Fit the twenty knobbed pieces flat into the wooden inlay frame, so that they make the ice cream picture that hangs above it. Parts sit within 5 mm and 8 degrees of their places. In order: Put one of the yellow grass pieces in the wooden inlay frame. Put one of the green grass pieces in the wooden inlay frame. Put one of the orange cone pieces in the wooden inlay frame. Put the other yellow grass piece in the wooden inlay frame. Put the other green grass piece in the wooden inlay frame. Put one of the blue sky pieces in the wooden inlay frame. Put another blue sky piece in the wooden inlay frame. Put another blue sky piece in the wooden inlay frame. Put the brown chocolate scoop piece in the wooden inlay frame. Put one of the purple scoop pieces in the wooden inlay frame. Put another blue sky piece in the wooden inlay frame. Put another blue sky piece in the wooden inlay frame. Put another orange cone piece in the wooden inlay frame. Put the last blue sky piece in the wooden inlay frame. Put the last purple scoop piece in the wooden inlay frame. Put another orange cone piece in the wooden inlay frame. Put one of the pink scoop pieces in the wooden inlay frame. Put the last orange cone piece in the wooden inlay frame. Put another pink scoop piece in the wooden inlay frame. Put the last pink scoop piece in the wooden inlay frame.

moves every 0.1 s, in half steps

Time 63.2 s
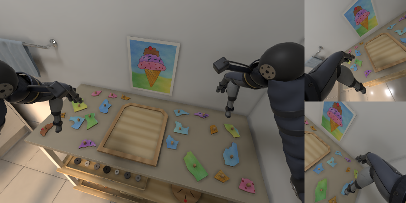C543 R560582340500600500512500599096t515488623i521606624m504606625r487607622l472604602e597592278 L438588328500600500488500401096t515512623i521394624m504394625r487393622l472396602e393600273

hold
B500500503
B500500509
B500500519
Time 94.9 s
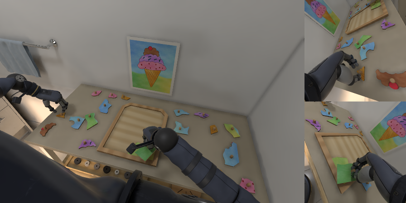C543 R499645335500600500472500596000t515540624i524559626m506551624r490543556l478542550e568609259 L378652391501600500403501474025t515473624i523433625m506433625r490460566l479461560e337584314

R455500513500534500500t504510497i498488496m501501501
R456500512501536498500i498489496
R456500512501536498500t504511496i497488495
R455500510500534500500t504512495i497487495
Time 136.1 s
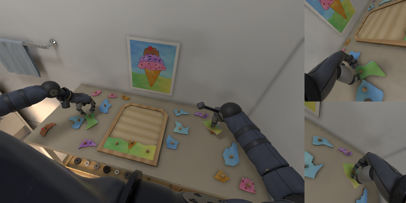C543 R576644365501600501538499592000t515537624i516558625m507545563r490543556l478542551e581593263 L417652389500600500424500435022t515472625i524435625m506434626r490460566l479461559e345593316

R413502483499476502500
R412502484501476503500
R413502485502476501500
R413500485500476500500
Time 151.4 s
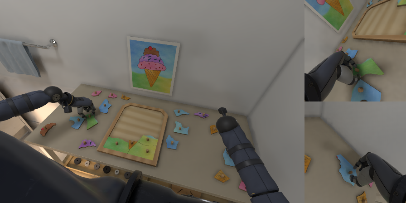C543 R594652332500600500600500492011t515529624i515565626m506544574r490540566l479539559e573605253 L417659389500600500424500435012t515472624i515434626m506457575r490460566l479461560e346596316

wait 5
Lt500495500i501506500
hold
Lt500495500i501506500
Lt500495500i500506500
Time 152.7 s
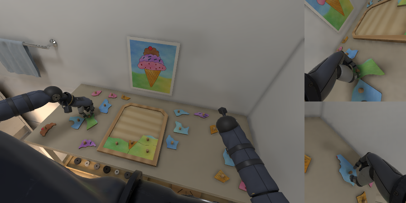C543 R594652332500600500600500492011t515529624i515565626m506544574r490540566l479539559e573605253 L417658389500600500424500435001t515466625i516443626m506456574r490460566l479461560e346596316

L500502500t502478491i504521490
Lt502477491i504522490m500500497r500500497l501500497
Lm500500497r500500497l501499497
Lt503477491m500500497r500500497
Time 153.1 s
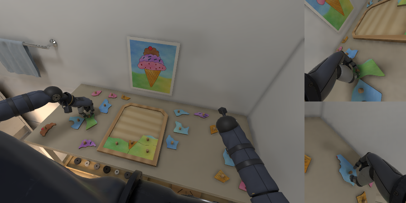C543 R594652332500600500600500492011t515529624i515565626m506544574r490540566l479539559e573605253 L417659389500600500424500435000t515465624i518444626m506456570r490460562l479460556e346596316

Lm500500497r500500497l500500498
Lm500500497r500500497l500500498
hold
Lm500500497r500499497l500499498
hold
Lm500500497l500499498
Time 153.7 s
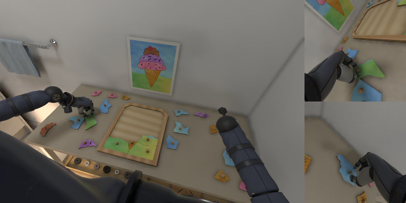C543 R594652332500600500600500492011t515529624i515565626m506544574r490540566l479539559e573605253 L417659389500600500424500435000t515464624i518444626m506456565r490459558l479459553e346596316

Lt504478491m500499498r499499498
hold
hold
L500494500
L500488500
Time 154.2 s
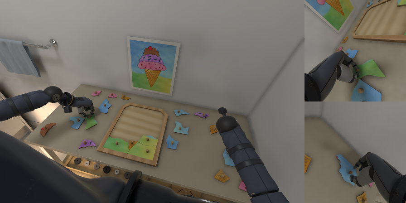C543 R594652332500600500600500492011t515529624i515565626m506544574r490540566l479539559e573605253 L417658389500600500424500435000t516464624i518444626m506455563r490458556l478459552e346596316

L500480500
L500476500
L500484500
hold
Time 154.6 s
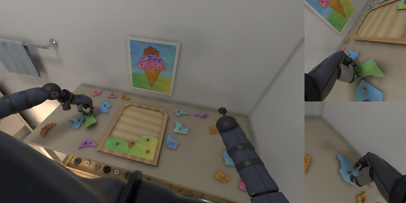C543 R594652332500600500600500492011t515529624i515565626m506544574r490540566l479539559e573605253 L417654389500600500424500435000t516464624i518444626m506455563r490458556l478459552e345594316

hold
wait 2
Lt505478491m500500499r500498500l500500499
hold
hold
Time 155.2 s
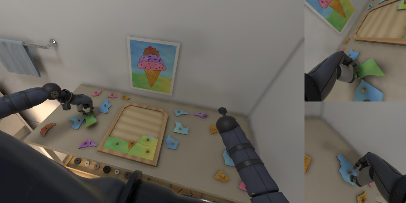C543 R594652332500600500600500492011t515529624i515565626m506544574r490540566l479539559e573605253 L417654389500600500424500435000t517464624i518444626m506455563r490457556l478459551e345594316

L500486500
L501470498
L506456494500496500500
L518452488500488500500
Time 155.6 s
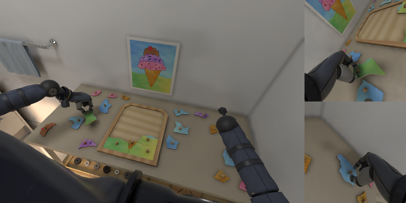C543 R594652332500600500600500492011t515529624i515565626m506544574r490540566l479539559e573605253 L418649388500600500425500434000t517464624i518444626m506455563r490456556l478459551e344592316

L534468477500478500500
L548490467500470500500
L553500463502466501500
L554502462502464501500
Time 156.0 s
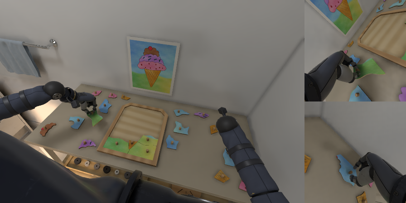C543 R594652332500600500600500492011t515529624i515565626m506544574r490540566l479539559e573605253 L427645382499600500440500420000t517464624i518444626m506455563r490456556l478459551e347597315

L554500462503464499500
L554500462503464499500
L554500462501466498500
L556500463500466500500
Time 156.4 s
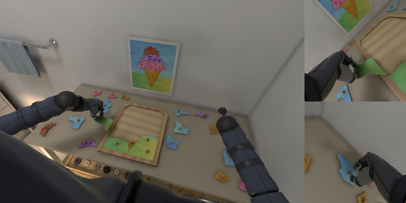C543 R594652332500600500600500492011t515529624i515565626m506544574r490540566l479539559e573605253 L439645373500600502464502407000t517464624i518444626m506455563r490456556l478459551e359609313

L555498465502464501500
L554500462503464499500
L554500462501466498500
L553504463500468500500
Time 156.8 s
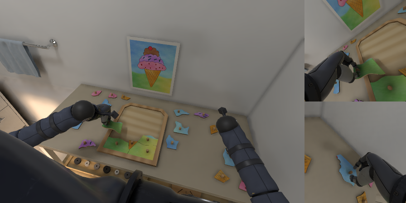C543 R594652332500600500600500492011t515529624i515565626m506544574r490540566l479539559e573605253 L451644365501600503491503400000t517464624i518444626m506455563r490456556l478459551e376620311

L542522470502474501500
L529538478502480501500
L514540490500490500500e515510488
L504534498e499502494
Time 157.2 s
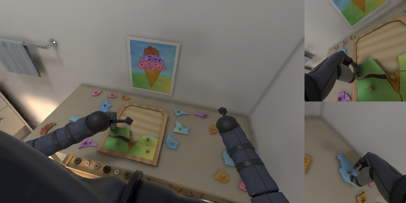C543 R594652332500600500600500492011t515529624i515565626m506544574r490540566l479539559e573605253 L458651360500600504506504400000t517464624i518444626m506455563r490456556l478459551e385625307

L500518500
hold
L500500500
hold
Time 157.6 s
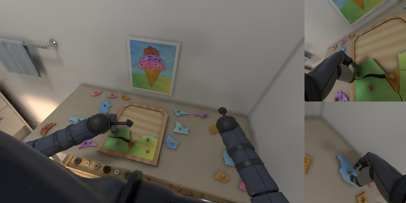C543 R594652332500600500600500492011t515529624i515565626m506544574r490540566l479539559e573605253 L458653360500600504506504400000t517464624i518444626m506455563r490456556l478459551e385625307

L498500499
hold
hold
hold
L498500499500508500500
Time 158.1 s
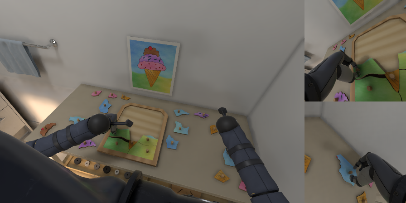C543 R594652332500600500600500492011t515529624i515565626m506544574r490540566l479539559e573605253 L458653360500600504505504400000t517464624i518444626m506455563r490456556l478459551e385625307

L496500499501514498500
L496502499499512497500
L497502501499508497500
L498502499500504500500
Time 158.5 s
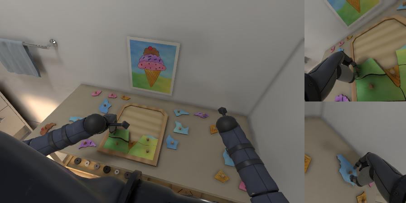C543 R594652332500600500600500492011t515529624i515565626m506544574r490540566l479539559e573605253 L457654360501600504497504400000t517464624i518444626m506455563r490456556l478459551e381624307

L500504500
hold
hold
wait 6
L501500498
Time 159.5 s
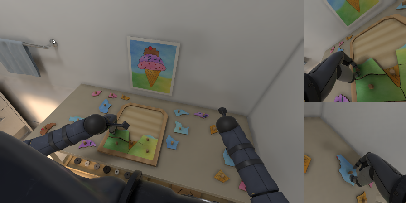C543 R594652332500600500600500492011t515529624i515565626m506544574r490540566l479539559e573605253 L457654360501600504497504400000t517464624i518444626m506455563r490456556l478459551e381624307

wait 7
L499500502
hold
hold
hold
L500500500
hold
hold
hold
hold
L500500500
hold
L500504500
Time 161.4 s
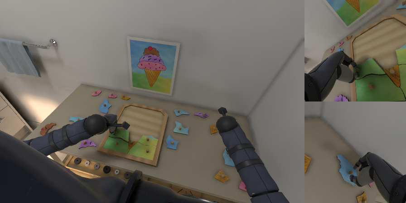C543 R594652332500600500600500492011t515529624i515565626m506544574r490540566l479539559e573605253 L457655360501600504497504400000t517464624i518444626m506455563r490456556l478459551e381624307

L500506500
L500508500
L500508500
L498506499
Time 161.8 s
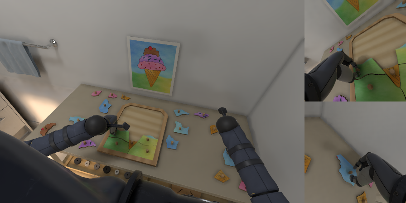C543 R594652332500600500600500492011t515529624i515565626m506544574r490540566l479539559e573605253 L457656361501600504497504400000t517464624i518444626m506455563r490456556l478459551e381624306

hold
L500500500
hold
hold
hold
hold
hold
hold
hold
L498500499
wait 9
Lt502489497i501512496
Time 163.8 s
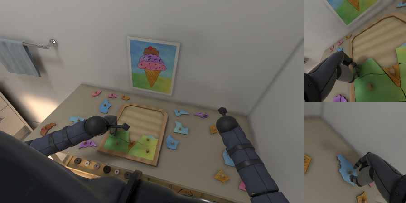C543 R594652332500600500600500492011t515529624i515565626m506544574r490540566l479539559e573605253 L457657360501600504497504400000t517464624i518444626m506455563r490456556l478459551e381624306

Lt499500500i500501500
Lt500502500i500499500
Lt500502500i500498500
Lt500503499i500497499
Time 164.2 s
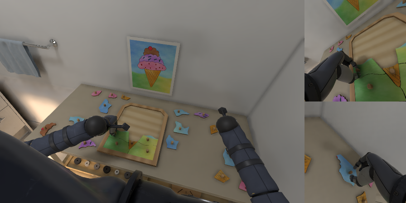C543 R594652332500600500600500492011t515529624i515565626m506544574r490540566l479539559e573605253 L457657360501600504497504400004t517467624i518441626m506455563r490456556l478459551e381624306

Lt500506500i499492500m500501503r500501502l500501501
Lt499506500i498493500m500501507r500502506l501502505
Lt499503501m500501509r500501504l500501504
Li498499499r500503504
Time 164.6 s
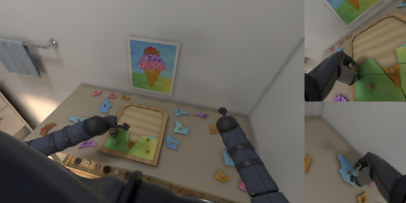C543 R594652332500600500600500492011t515529624i515565626m506544574r490540566l479539559e573605253 L457657360501600504497504400012t516473625i516434626m506457570r490458561l478460555e381624306

Lt499499500m500500505r500501504l501501504
Lr500502503l501501504
Lr500500502l501501504
Lr500500502
hold
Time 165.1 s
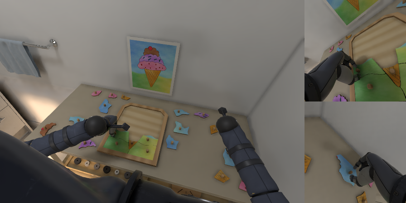C543 R594652332500600500600500492011t515529624i515565626m506544574r490540566l479539559e573605253 L457657360501600504497504400011t516472624i515434625m506457574r490460565l479461559e381624306

hold
L500488500
L500472500m500500501
L498454506500498500500
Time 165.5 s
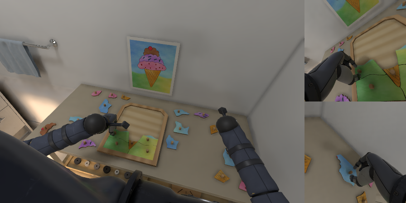C543 R594652332500600500600500492011t515529624i515565626m506544574r490540566l479539559e573605253 L457652360501600504497504400011t516472624i515434625m506457574r490460566l479461559e381624307

L494446516500494500500e509492526
L482462541500486500500e509490530
L468484565498476499500e508490527
L462496578497470501500
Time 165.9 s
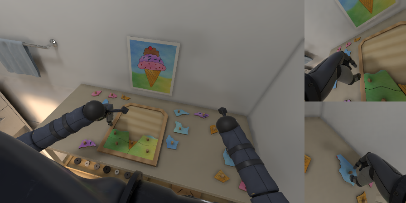C543 R594652332500600500600500492011t515529624i515565626m506544574r490540566l479539559e573605253 L452646371501600503511503401011t516472624i515434625m506457574r490460566l479461559e383622312

L461498580497470501500
L462500578498472499500
L462502578500472500500
L462500578499470502500
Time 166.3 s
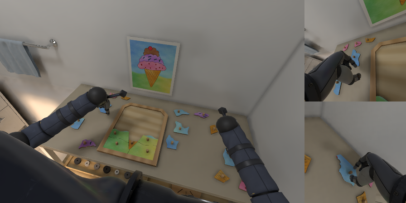C543 R594652332500600500600500492011t515529624i515565626m506544574r490540566l479539559e573605253 L444646389500600501533501405011t516472624i515434625m506457574r490460566l479461559e387619318

L462500578499470502500
L464500579500470500500
L462500578500472500500e521474541
L468510565500476500500
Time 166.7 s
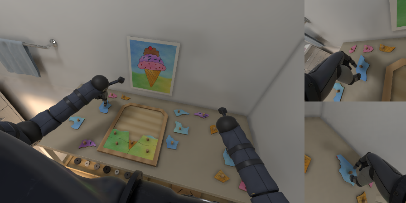C543 R594652332500600500600500492011t515529624i515565626m506544574r490540566l479539559e573605253 L436646406500600500553500415011t516472624i515434625m506457574r490460566l479461559e393615326

L475520548500482500500
L486528524500490500500
L496528507
L501518498
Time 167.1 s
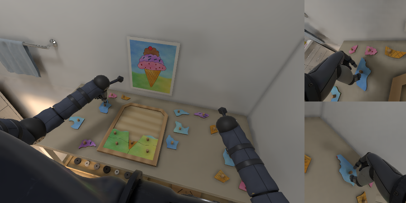C543 R594652332500600500600500492011t515529624i515565626m506544574r490540566l479539559e573605253 L433652411500600500558500419011t516472624i515434625m506457574r490460566l479461559e395613329

hold
hold
hold
hold
R502510497
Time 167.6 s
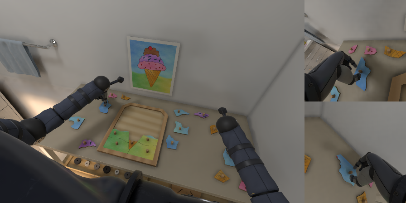C543 R594652332500600500600500492011t515529624i515565626m506544574r490540566l479539559e573605253 L433652411500600500558500418011t516472624i515434625m506457574r490460566l479461559e395614329

R506522494
R505526496
R504522498
R500516500
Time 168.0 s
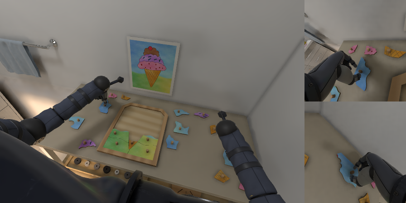C543 R595657332500600500600500492011t515529624i515565626m506544574r490540566l479539559e572606253 L433652411500600500558500418011t516472624i515434625m506457574r490460566l479461559e395614329

R498512499
hold
hold
R500500500
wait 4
Rt500504500i500495500
